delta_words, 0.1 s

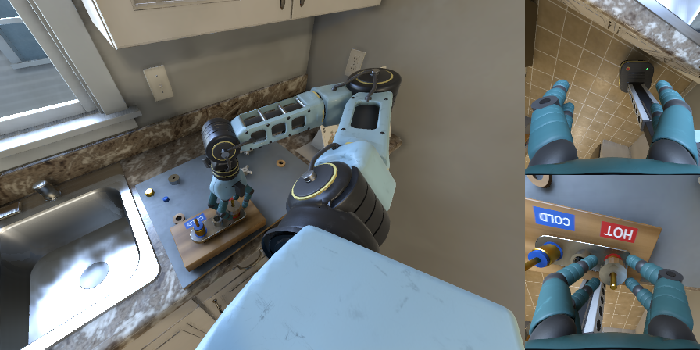R -80 462 315, 0 100 0, 69 0 72, 37, tips 19 -27 131, 19 26 131, -19 27 131, -19 -27 131. L -411 234 -230, 0 100 0, 45 0 89, 112, tips 19 66 131, 19 -66 131, -19 -66 131, -19 66 131. Base. Head -63 47. Camera 563, 0 73 68, 100 0 0

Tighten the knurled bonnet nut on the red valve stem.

R right 0 ccw 37 open 1i500501500m500500500r500500500 L right 0 B500500500
